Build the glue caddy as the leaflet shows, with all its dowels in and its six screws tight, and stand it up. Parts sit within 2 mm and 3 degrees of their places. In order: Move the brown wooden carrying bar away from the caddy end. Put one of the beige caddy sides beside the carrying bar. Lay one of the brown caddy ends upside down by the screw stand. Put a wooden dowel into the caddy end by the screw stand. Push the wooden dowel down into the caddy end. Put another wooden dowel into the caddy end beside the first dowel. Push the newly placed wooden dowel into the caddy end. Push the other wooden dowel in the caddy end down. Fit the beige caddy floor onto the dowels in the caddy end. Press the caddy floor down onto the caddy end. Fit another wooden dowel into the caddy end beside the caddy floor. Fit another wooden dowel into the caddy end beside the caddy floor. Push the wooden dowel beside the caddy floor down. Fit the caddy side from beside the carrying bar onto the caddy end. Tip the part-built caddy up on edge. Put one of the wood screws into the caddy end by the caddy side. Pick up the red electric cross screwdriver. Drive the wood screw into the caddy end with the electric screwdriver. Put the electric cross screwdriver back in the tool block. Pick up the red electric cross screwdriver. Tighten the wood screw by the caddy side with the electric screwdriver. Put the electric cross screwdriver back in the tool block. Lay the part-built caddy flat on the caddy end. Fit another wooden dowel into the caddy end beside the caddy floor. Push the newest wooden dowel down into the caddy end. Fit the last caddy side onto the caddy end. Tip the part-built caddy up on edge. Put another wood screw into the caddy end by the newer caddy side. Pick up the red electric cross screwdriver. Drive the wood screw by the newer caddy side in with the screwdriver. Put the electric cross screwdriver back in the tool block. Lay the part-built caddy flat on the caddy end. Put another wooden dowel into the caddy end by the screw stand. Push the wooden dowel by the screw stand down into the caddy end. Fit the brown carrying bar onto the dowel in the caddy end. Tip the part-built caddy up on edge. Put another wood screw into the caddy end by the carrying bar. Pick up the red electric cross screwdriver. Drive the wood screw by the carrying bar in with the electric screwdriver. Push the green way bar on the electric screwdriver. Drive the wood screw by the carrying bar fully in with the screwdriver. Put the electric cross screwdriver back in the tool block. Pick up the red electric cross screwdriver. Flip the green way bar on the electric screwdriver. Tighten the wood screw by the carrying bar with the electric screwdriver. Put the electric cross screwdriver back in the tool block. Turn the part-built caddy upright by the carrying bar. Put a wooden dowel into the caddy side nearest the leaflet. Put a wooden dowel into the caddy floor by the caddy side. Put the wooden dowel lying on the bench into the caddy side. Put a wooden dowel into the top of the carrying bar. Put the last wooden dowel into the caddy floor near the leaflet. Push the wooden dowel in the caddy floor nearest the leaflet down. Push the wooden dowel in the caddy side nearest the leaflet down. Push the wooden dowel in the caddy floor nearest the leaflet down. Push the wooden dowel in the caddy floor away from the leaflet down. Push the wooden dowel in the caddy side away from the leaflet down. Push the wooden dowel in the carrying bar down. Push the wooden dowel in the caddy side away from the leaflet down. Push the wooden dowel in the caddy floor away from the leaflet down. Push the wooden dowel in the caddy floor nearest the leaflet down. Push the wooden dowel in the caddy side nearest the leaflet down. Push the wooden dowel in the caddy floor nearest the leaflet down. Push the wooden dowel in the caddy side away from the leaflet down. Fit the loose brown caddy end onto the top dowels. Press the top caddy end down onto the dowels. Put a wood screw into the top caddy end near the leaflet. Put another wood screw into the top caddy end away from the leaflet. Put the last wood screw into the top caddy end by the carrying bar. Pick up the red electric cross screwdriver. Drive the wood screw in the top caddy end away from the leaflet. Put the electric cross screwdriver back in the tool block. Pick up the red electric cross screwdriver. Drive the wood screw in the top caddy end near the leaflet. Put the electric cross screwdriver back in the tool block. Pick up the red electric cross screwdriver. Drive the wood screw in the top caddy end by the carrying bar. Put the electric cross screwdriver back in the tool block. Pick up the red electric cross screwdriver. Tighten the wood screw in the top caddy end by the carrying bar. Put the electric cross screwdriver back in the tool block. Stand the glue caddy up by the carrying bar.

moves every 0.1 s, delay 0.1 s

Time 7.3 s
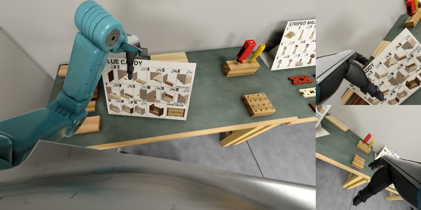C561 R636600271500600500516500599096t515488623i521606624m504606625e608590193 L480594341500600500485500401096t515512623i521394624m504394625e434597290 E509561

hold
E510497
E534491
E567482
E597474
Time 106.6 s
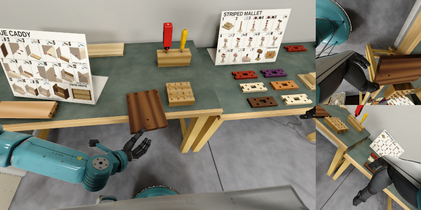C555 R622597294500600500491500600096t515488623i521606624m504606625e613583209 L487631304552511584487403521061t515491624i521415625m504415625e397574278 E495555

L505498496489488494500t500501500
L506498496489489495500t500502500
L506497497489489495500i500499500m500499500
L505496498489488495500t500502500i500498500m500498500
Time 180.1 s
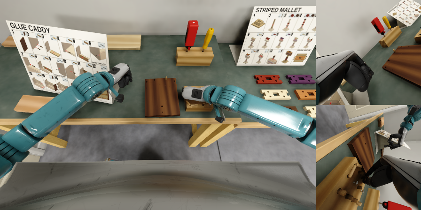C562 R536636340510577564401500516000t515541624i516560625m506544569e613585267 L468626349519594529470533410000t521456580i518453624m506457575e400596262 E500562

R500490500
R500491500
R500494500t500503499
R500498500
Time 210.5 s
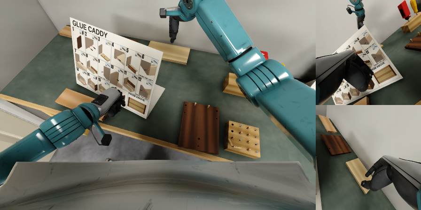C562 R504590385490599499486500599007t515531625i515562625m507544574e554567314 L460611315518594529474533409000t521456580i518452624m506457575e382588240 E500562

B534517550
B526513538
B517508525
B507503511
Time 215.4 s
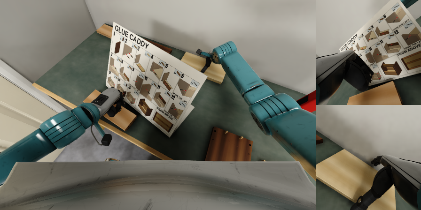C563 R562642382481598510546500589096t516472614i521621614m504623614e577586285 L466615307519594528470533410000t521456580i518452624m506457575e387591234 E500562

R500509501
R501508500
R500505500
R501503500
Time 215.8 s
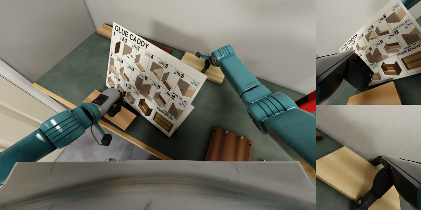C563 R562646382481598510546500589096t515471614i521622614m504622615e576587285 L466615307519594528470533410000t521456580i518452624m506457575e387591234 E500562

R500501500
hold
R500500500
hold
Rt500502501i500497502
R500498501t500506503i500493503m500498501
R500497501t500502500i500496502
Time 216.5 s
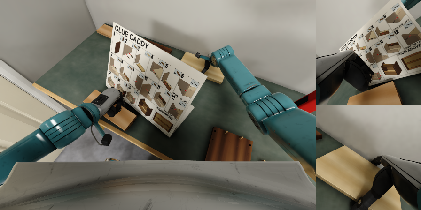C563 R562646382482598510546500589096t515471614i521622615m504622615e575587285 L466615307519594528470533410000t521456580i518452624m506457575e387591234 E500562

Rt500503502i500496503m500495504
Rt500503502
Rt500504503m500496504
Rt500511504i500493502m500497500
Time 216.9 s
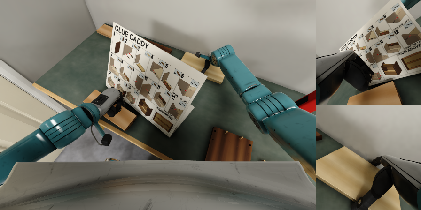C563 R562645382482598510546500589096t515476617i521616618m504617619e575586285 L466615307519594528470533410000t521456580i518452624m506457575e387591234 E500562

Rt500522507i500485505m500493501
Rt501534508i500477506m500490501
Rt502537507i499475506m500489502
Rt501539506i499473506m500488502
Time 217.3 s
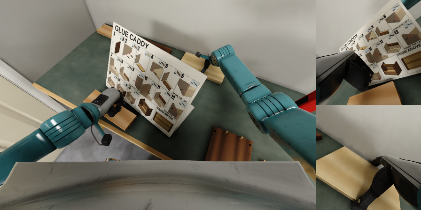C563 R562645382481598510547500589096t515480618i521614619m504614619e576586285 L466615307519594528470533410000t521456580i518452624m506457575e387591234 E500562

hold
Rt501538506
Rm500488502
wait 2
R500499500
R500497499
R499494498
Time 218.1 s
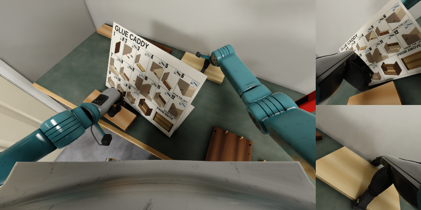C563 R562645382481598510546500589096t515481619i521614619m504614619e576587285 L466615307519594528470533410000t521456580i518452624m506457575e387591234 E500562

R498491498
R497489498
R498489497
R499489497
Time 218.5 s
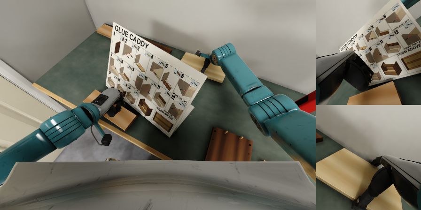C563 R561642381482598510546500589096t515481619i521614619m504614619e577587284 L466615307519594528470533410000t521456580i518452624m506457575e387591234 E500562

R499489497t501536506m500487503
R499490498
R499492498
R499494498
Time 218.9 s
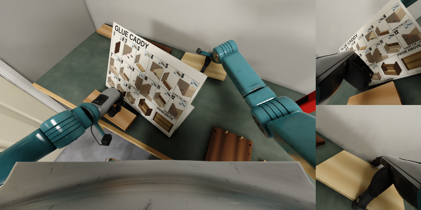C563 R561638380482598510547500589096t515481619i521614619m504614620e579588283 L466615307519594528470533410000t521456580i518452624m506457575e387591234 E500562

R499496498
hold
hold
hold
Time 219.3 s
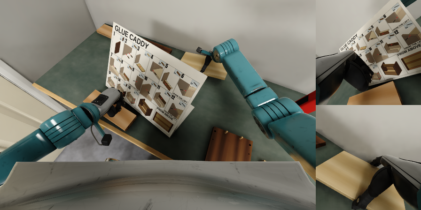C563 R560637379482598510546500589096t515481619i521614619m504614620e579588282 L466615307519594528470533410000t521456580i518452624m506457575e387591234 E500562

R500492497500500499500
R500485494499500498500
R502477491498500497500t502535505i499472506m501486502
R503471488498500496500
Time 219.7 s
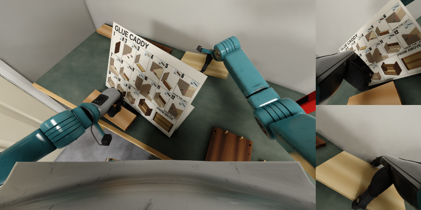C563 R561633377484598509547500588096t515481619i521614619m504614620e580588282 L466615307519594528470533410000t521456580i518452624m506457575e387591234 E500562

R504469485498500495500e514496498
R504471483497500495500e515495498
R505476479498499497500
R506482475498498498500
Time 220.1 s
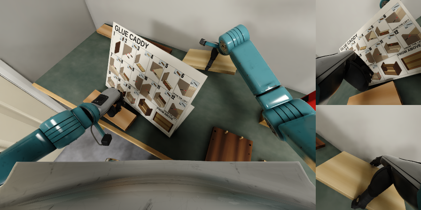C563 R563620371490599506547499588096t516482620i521614619m504614620e586587281 L466614307519594528470533410000t521456580i518452624m506457575e387591234 E500562

R508488470498497499500t499533505m501485502
R508491468499497499500
R508492467
R508491467499498499500
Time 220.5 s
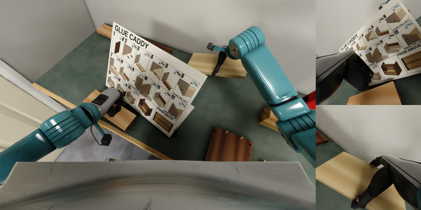C563 R566615356492600505543499590096t516482620i521614619m504614620e596589271 L466614307519594528470533410000t521456580i518452624m506457575e387591234 E500562

R508491467499497499500
R509491467499497500500
R510491467499498500500
R510490467499498499500e523493477
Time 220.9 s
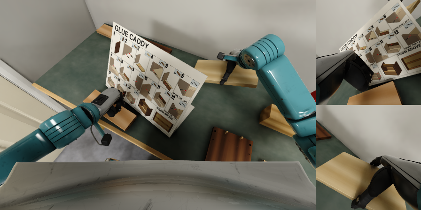C563 R571612342493600504540499592096t516482620i521614619m504614620e604589261 L466614307519594528470533410000t521456580i518452624m506457575e387591234 E500562

R510491466499497499500t498532505i498471507m501485503
R510492466499497499500
R509493466499498499500
R509492468499498499500
